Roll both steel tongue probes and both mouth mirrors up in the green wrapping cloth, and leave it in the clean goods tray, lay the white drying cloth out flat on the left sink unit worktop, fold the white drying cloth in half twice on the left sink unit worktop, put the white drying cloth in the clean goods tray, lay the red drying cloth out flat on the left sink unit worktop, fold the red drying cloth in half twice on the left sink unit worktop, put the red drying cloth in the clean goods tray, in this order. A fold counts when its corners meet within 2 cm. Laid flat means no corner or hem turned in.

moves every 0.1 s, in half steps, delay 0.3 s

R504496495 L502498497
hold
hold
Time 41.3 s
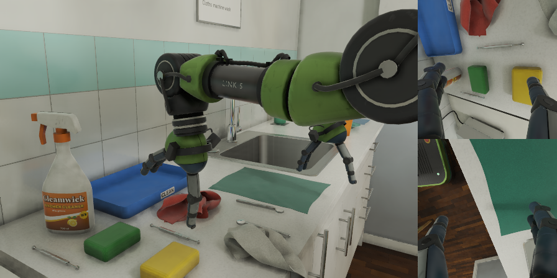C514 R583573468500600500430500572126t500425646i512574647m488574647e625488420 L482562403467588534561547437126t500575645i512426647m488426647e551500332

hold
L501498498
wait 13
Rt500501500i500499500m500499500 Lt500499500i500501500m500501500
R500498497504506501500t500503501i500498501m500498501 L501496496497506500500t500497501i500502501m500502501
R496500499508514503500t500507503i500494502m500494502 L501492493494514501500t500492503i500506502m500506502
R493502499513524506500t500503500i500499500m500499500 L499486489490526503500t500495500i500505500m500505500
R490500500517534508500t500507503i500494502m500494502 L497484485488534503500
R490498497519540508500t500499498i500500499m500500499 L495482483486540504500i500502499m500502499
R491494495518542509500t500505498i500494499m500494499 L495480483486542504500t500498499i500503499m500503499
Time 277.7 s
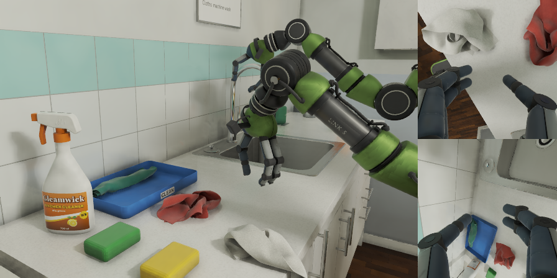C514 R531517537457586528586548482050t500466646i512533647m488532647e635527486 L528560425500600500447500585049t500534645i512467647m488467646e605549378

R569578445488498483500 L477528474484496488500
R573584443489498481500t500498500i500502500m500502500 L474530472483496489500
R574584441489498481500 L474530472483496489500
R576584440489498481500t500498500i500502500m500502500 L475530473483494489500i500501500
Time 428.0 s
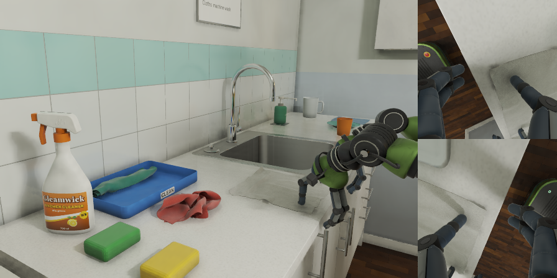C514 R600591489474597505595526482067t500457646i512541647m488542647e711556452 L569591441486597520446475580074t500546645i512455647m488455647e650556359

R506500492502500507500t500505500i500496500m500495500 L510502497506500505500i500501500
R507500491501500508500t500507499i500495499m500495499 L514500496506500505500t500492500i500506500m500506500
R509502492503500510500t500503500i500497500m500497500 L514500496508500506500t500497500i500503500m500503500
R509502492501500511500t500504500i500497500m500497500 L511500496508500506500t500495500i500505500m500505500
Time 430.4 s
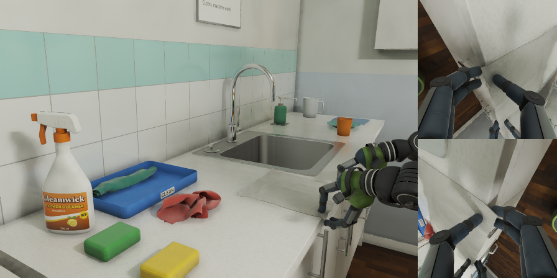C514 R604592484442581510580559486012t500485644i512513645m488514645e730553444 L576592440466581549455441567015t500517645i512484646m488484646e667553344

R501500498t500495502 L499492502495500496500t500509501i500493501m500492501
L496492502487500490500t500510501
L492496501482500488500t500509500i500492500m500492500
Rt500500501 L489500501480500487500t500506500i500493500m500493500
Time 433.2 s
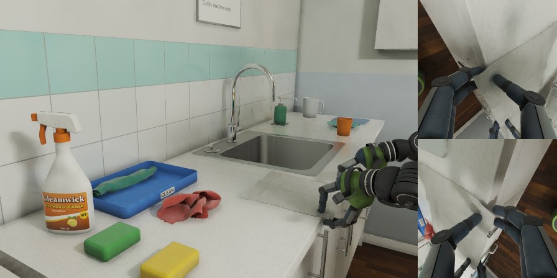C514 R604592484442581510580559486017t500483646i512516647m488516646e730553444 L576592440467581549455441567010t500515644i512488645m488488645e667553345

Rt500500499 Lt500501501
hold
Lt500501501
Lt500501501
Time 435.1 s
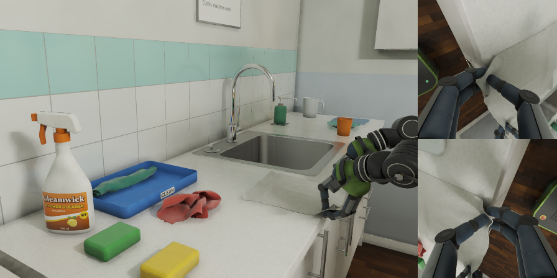C514 R603588484460591507590541484000t500495641i512506644m488506643e722555448 L576588441474589538450455574000t500507642i512494645m488494644e662554348

Rt500520489i500483492m500483492 Lt500495498i500505498m500505498
Rt500494503i500504502m500504502 Lt500494498
Rt500501500i500499500m500499500 L501498498t500493497i500506497m500506497
Rt500510495i500492496m500492496 Lt500492497i500507497m500507497
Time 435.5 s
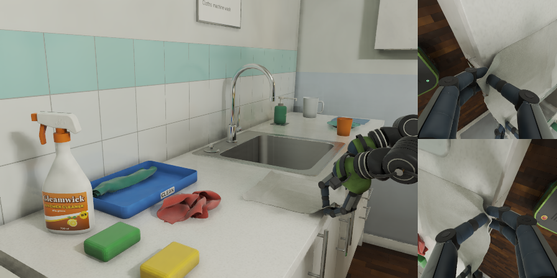C514 R603588484459591508590541484000t500494642i512505644m488505644e722555448 L576588441474589537450455574000t500507643i512494645m488494645e662554348

Rt500518490i500485493m500485493 Lt500492496i500508497
Lt500491496m500508497
Lt500490495i500509496
Li500509496m500509496
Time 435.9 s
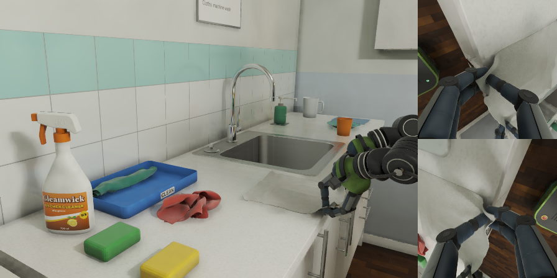C514 R603588484459591508590541484000t500494642i512505644m488505644e722555448 L576587441474589537450455574000t500506643i512494645m488494645e662554348

Rt500516491 Lt500489495i500510496m500510496
Lt500488494i500511495
Lt500487494m500510495
Lt500487493i500512494m500511495
Lt500486493
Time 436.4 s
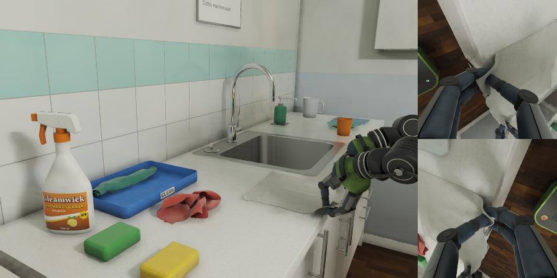C514 R603588484459591508590541484000t500495642i512504644m488504644e722555448 L576588441474589537450455574000t500505642i512495645m488496645e662554348

hold
Li500513494m500512494
Lt500485492
R500496500 L500498500m500513494
R496490502 L498490503497500498500i500514493
R491480505500500497500 L492482507494500495500t500484491m500513493
R483468509498500493500 L485468509491500493500m500514493
R477460513499500489500 L477460513487498490500t500483491i500515493
R472456516498502486500 L472456516485498490500
R468454518497502485500 L468454518485498490500
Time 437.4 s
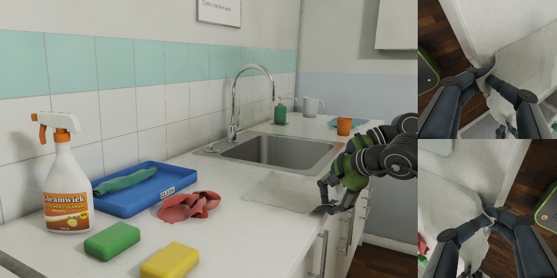C514 R601585485460592507590540484000t500495642i512504644m488504644e719555449 L575585441476591535449458575000t500505642i512495645m488496645e660555350

R464456520497502485500 L467456520485500490500
R463458521496502482500 L467458520486500489500
R460462522496500482500 L464462523486498489500
R459464523498500480500 L461464523485498490500
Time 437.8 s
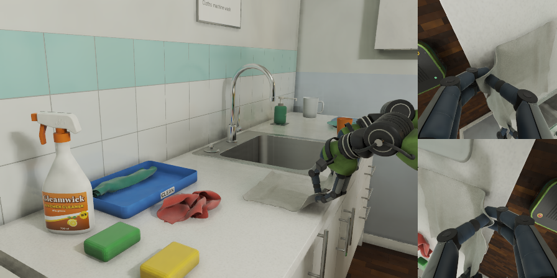C514 R596578488468594506593533482000t500495642i512504644m488504644e708556453 L570579444481594527447467578000t500505642i512495645m488496645e651556359

R455470525498500480500 L459470523483498489500
R453474527496502479500 L457474525482500488500
R450480527496502479500 L455480528482500488500
R450484527496502479500 L453484527482498488500
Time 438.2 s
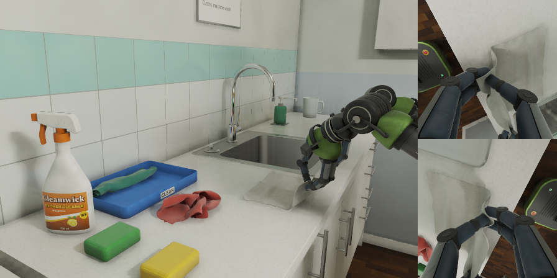C514 R589573492478597504596522482000t500495642i512504644m488504644e694554458 L564573448487597519444477580000t500505642i512495645m488496645e640555369

R450490527496502479500 L452490528483498486500
R450496527496502479500 L453496527483498486500
R450502527496502479500 L453502527483498486500
R450508527496502479500 L453508527482498488500
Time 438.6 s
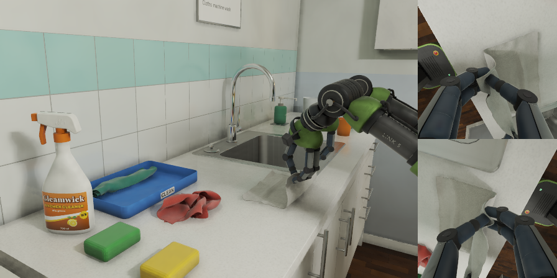C514 R581571497490599502597510480000t500495642i512504644m488504644e679550464 L557571452494599508443490581000t500505642i512495645m488496645e629551379

R450512527496500479500 L453514527482498488500
R450516527496500479500 L456518526483498489500
R453522527496500479500 L457522525484500488500
R455524525498502480500 L459524523484500488500
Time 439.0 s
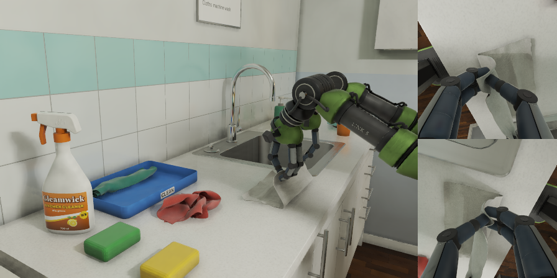C514 R573572501502600499598498479000t500495642i512504644m488504644e666543469 L549572457501600498441502581000t500505642i512495645m488496644e618545389

R457528525496502482500 L459526523486500489500
R459530523498502483500 L461530523485498490500
R461532523497502485500 L463532521486498492500
R463532521497500485500 L465532521486498492500
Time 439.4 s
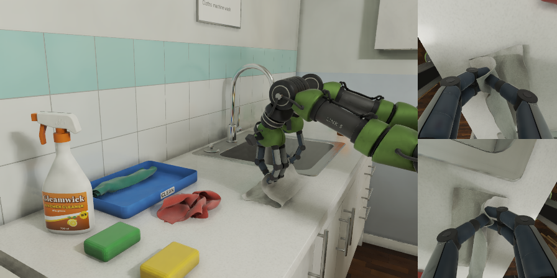C514 R566576506514599497597485479000t500495642i512504644m488504644e654534473 L542576461509599489442514580000t500505642i512496645m488496644e610538396

R468528518497500488500 L471528518491500493500
R477522513497500490500 L479522511492500494500
R489512507 L488512506
hold
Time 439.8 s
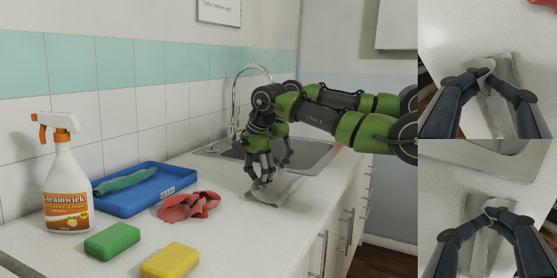C514 R559582510523597494595476479000t500495642i512504644m488504644e644524477 L536582465514597481442524578000t500505642i512496645m488497644e602530403

hold
hold
hold
hold
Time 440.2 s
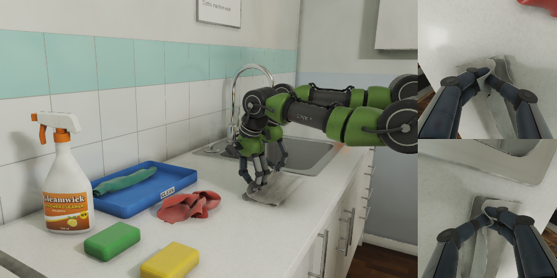C514 R557584510526596494594473479000t500495642i512504644m488504644e641520479 L534584466516596479443526578000t500505642i512496645m488497644e600527405

R508490496503500502500 L507492495502500501500
R515480491502498507500 L513480493505500504500
R527466485504498511500 L524468486509502507500
R535454482503496515500 L529456482513502510500
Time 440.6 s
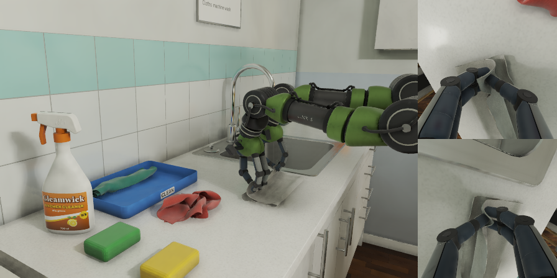C514 R557583511525597494594474479000t500495642i512504644m488504644e641520479 L534583466515597479443526578000t500505642i512496645m488497644e600527405

R540446478504496518500 L536450477514504511500
R544446476504496518500 L539448477514504511500
R544448476502498517500 L540450475514504511500
R544448476502498517500 L541452477515504510500
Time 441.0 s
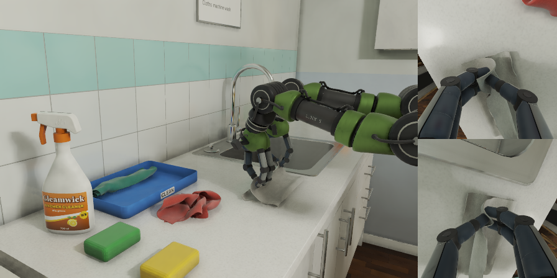C514 R562577508518598497596482480000t500495642i512504644m488504644e649530475 L538578463510598485442518580000t500505642i512496645m488497644e606534400

R544448476502498517500 L541452477515502510500i500515492
R545450475504498518500 L543454475517502511500
R550458473504498521500 L545462472520502513500
R554468471505498527500 L549474470523502516500m500514493
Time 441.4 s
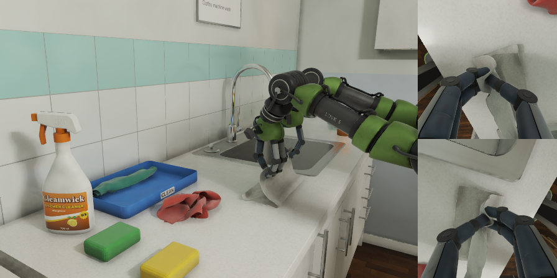C514 R568569504507600499598493481000t500495642i512504644m488504644e659538472 L544570460504600494443507582000t500505642i512496645m488497645e612541394

R558486469505498529500 L553490468525502517500
R559502467505500529500 L555504469523500516500
R558518469505500527500 L552518470522500515500
R550526473504500521500 L547526473516500512500
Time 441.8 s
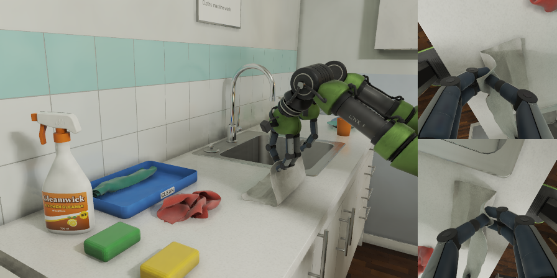C514 R576563500493600501598507482000t500495642i512504644m488504644e670545468 L551565456496600506444492583000t500505642i512496645m488496645e622548385

R527520485501500508500 L527522485506500505500
R498510499498500493500 L504512498497500498500
R470502515495500478500 L477502513486500489500
R456502524495500468500 L461498523477500484500
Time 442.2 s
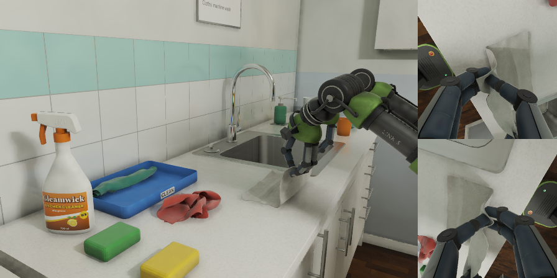C514 R583566495481598504597519482000t500495642i512504644m488504644e684551462 L558568452489598516445481581000t500505642i512495645m488496645e632553375

R450514527494500465500 L456506526472500480500
R455526525495500468500 L456518526472500480500
R459536523495500471500 L461530523474500482500
R460542522495500471500 L463536521475500483500
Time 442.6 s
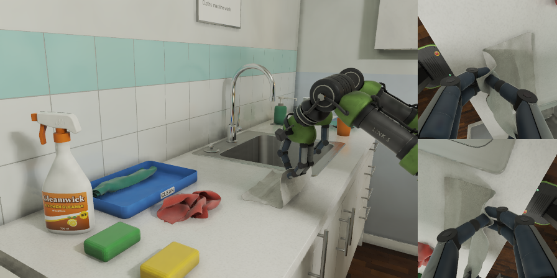C514 R578568499495600501598505482000t500495642i512504644m488504644e672546467 L553569454496600506444493583000t500505642i512495645m488496645e624549383

R460544522495500473500 L463542521477498484500
R459548523496502476500 L463546521478498485500
R459550523497504478500 L463548521480498487500
R463550521498504480500 L467546520482496488500
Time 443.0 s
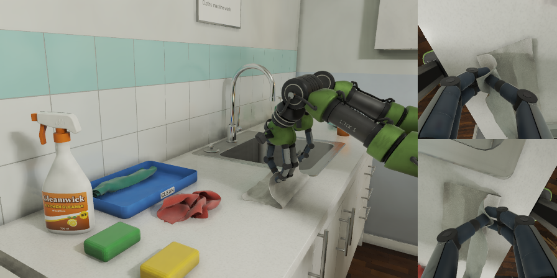C514 R571575503513599497598487482000t500495642i512504644m488504644e660539471 L547575458506599491444511582000t500505642i512496645m488496645e614542392

R468542518498502483500 L472540516485496490500
R477530513499502489500 L481530511488498493500
R488518509 L491518505
hold
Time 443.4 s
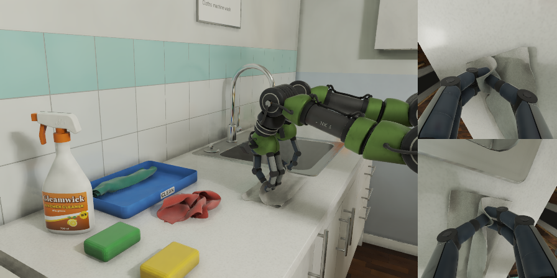C514 R564583506525597495595475481000t500495642i512504644m488504644e649529475 L541583462514597480444525579000t500505642i512496645m488497645e606535400

R502500501500500500500
L501498498
hold
hold
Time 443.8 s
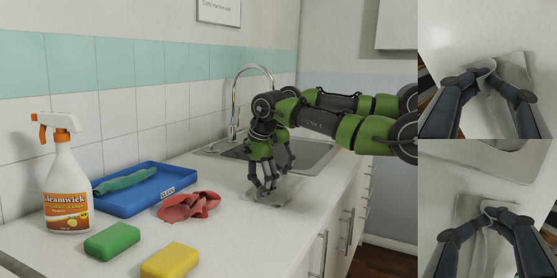C514 R563585507527596494594472481000t500495642i512504644m488504644e646526476 L540585462516596477444528578000t500505642i512496645m488497645e604532402

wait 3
L502498497
hold
hold
R498498499502500507500t500514493i500489495m500489495 L499498502505500504500t500485492i500513493m500512494
R494498501503500512500t500505497i500497498m500497498 L496498505511500509500t500494497i500505497m500503498
R489496501505500522500t500490503i500511502m500510502 L493496509520500513500t500510502i500490501m500489501
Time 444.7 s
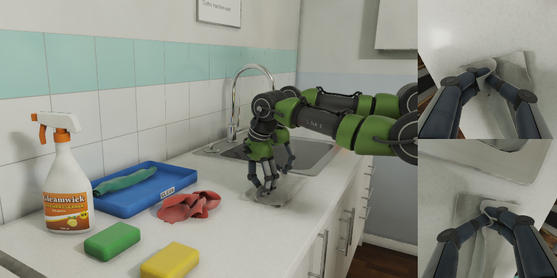C514 R563585507527596494594472481000t500495642i512504644m488504644e645525476 L540585462516596477444528578000t500505643i512496645m488497645e604532402

R485492503505498529500i500510502 L492494514525500517500t500509503i500492502m500491502
R486488502506498531500t500480503i500520502m500520502 L492490514526500518500t500519503i500482502m500482502
R488484503506500531500t500492502i500508501m500508501 L492484514524500519500t500508502i500492501m500492501
R488482503506500528500t500489501i500511501m500511501 L491478511522500517500t500512500i500488500m500488500
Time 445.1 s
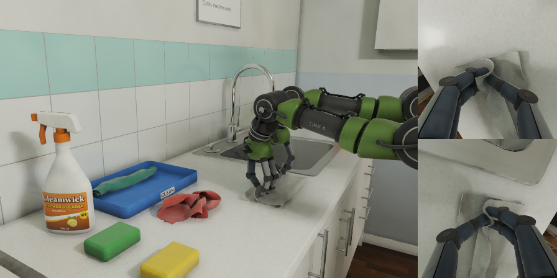C514 R561585508518598496596482480003t500489644i512510645m488510645e649529475 L538585464510598485443518580003t500510644i512490646m488490645e607535399

R488480503505500527500t500497500i500504500m500504500 L491476511522500515500t500502500i500497500m500497500
R486478504504500524500t500489500i500511500m500511500 L489476511522500515500t500510500i500490500m500490500
R485478506504500521500t500497500i500503500m500503500 L489478511520500513500t500503500i500496500m500496500
R484480508504500518500t500490500i500510500m500510500 L484478513517502514500t500511500i500489500m500489500
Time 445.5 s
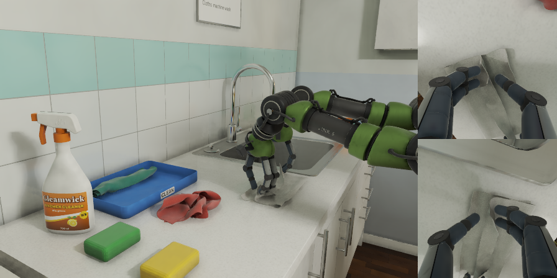C514 R558583509502600500598498480028t500477646i512522647m488522647e655535474 L536582466501600498442502582028t500523645i512478647m488478646e610539395

R480482509504500518500t500497500i500503500m500503500 L482480514514500511500t500503500i500497500m500497500
R479482511502500517500t500491500i500509500m500509500 L479482514513500510500t500509500i500491500m500491500
R479484511503500515500 L477486513511500509500
R479492511 L476496514
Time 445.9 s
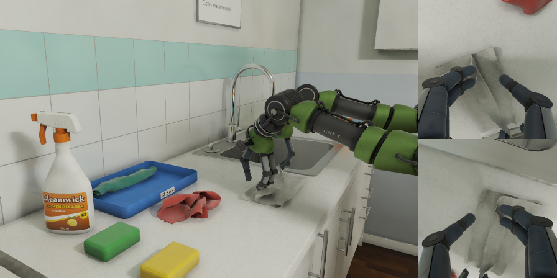C514 R554580510491600502598510480044t500469646i512530647m488530647e657536473 L534579469493599509443489581044t500531646i512470647m488470647e612541393

R479502511 L474504513
R477510513500500503500 L474508513
R479514514 L473510515
R479514514 L475512516
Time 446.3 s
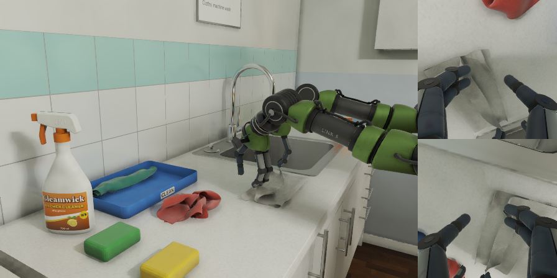C514 R550578512484599503597516481056t500463646i512535647m488536647e656536474 L529578472490599513443484581055t500536646i512465647m488465647e610540394

R479514514 L476514514
R479514511 L476514514
R477512513 L474514513
R477510513 L474510513
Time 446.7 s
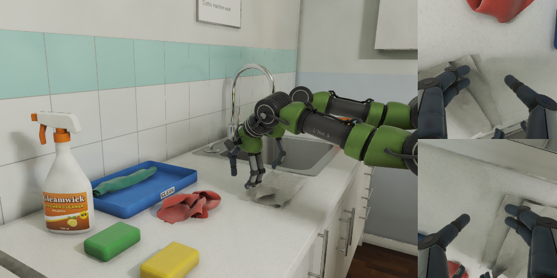C514 R547581515484599503597516481056t500463646i512536647m488536647e653532476 L525581474490599513443483581055t500537646i512464647m488465646e606537396

R476504514 L474506513
R480492512 L477494513
R485476509 L483480512
R492464504 L489464507
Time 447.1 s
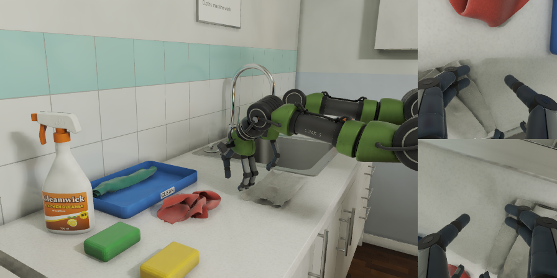C514 R542583517484599503597516481056t500463646i512536647m488536647e649528478 L520583477490599513443483581055t500537646i512464647m488465646e603533399

R496454502 L495454503
R500454500 L499452502
R500462500 L500458500
R503476500
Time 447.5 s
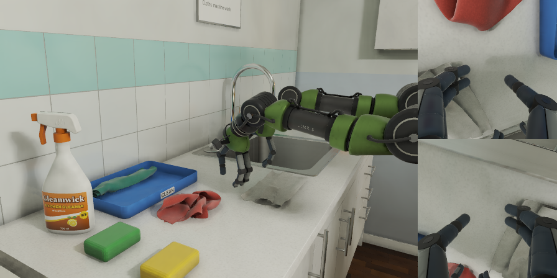C514 R540579518484599503597517481056t500463646i512536647m488536647e647526479 L518579478490599513443483581055t500537646i512464647m488465646e600530401

hold
hold
L503496500
hold
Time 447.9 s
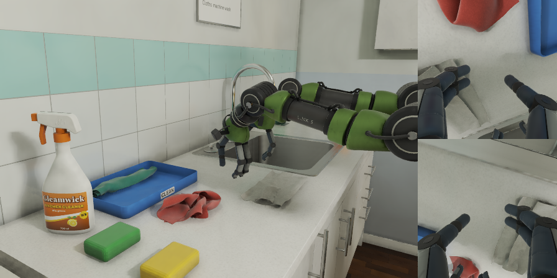C514 R540574518484599503597517481056t500463646i512536647m488536647e646525479 L517574478490599513444483581055t500537646i512464647m488465646e600530401

hold
hold
R516496492500500503500 L516498490503500502500
R530496485501500506500 L530496478505500504500
R553494475503500510500 L553496463509500505500
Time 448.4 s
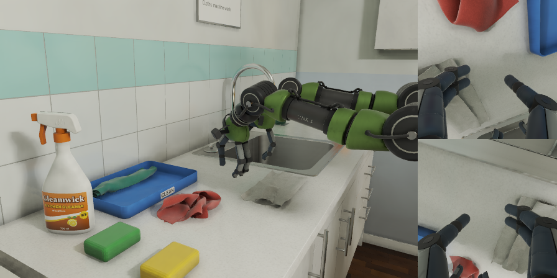C514 R540574518484599503597517481056t500463646i512536647m488536647e646525479 L518574479490599513443483581055t500537646i512464647m488465646e600530401

R570492466503500515500 L568494452512500507500
R582496460504500518500 L579496445514500508500
R583498459504500518500 L582498445514500511500
R580504456504500518500 L581502449514500511500
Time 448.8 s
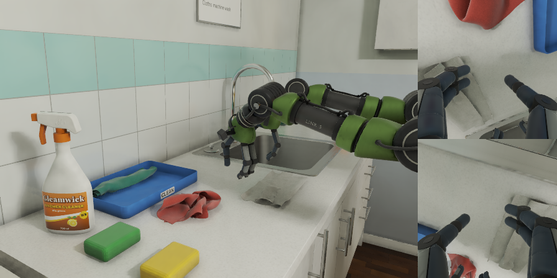C514 R546573515479598504596521481056t500463646i512536647m488536647e654534476 L524573474487598518444478580055t500537646i512464647m488465646e607537395

R575508457504500518500 L581508452516500512500
R572512455502500520500 L579512455517500511500
R570512456502500520500 L578514457517500511500
R561510462504500518500 L567510464515500510500
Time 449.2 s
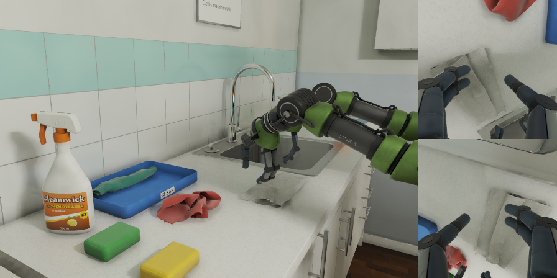C514 R559574508469595507593532481056t500463646i512536647m488536647e671545469 L537573466481595526446468578055t500537646i512464647m488465646e621548384

R548508469502500514500 L554508471511500509500
R530506481501500508500 L534504483508500506500
L517504491
hold
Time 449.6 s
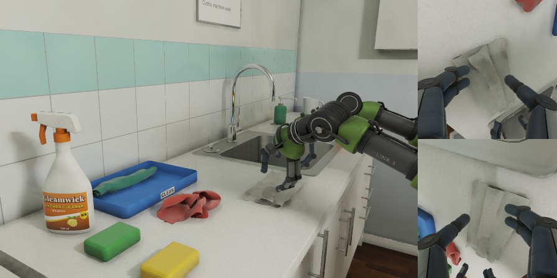C514 R569575502459591508589542482056t500463646i512536647m488536647e685552462 L547575459476591534448458574055t500537646i512464647m488465646e634553373

hold
hold
hold
R498502496500498497500 L501502506498500499500
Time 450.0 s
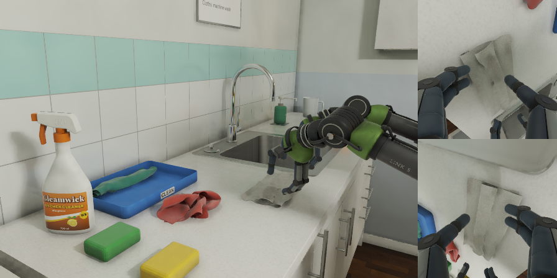C514 R570576501458590508588543482056t500463646i512536647m488536647e688552461 L549576459474590536448456574055t500537646i512464647m488465646e637554371

R491510493499498494500 L499508517495502496500
R480520489499498489500 L495516532494502495500
R473526486498498486500 L493520541491502493500
R473528486498498486500 L491524547489502494500
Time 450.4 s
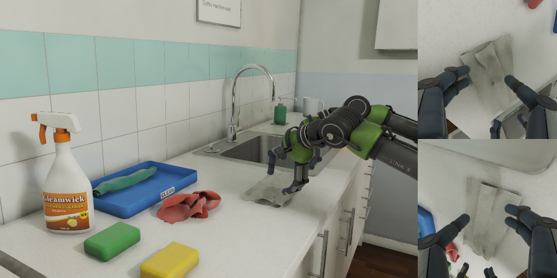C514 R570577500459591508589542482056t500463646i512536647m488536647e687552461 L549576459475590535448457574055t500537646i512464647m488465646e636554372

R479528488499498489500 L494524546489502494500
R486524492 L494524536492502494500
R492520497 L497522523
R498516499 L497520510
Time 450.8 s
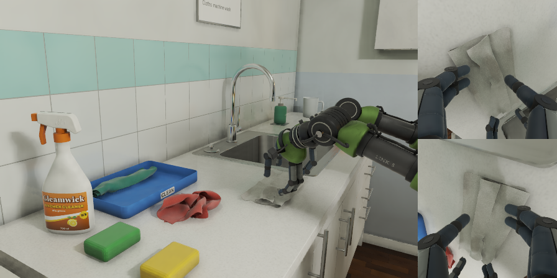C514 R565581499466594507592535483056t500463646i512536647m488536647e681550463 L548580466479593530448463577055t500537646i512464647m488465646e631552378

R500512500 L499518504
R501510498 L499514502
R504508498 L501512498
R507504495 L505508497
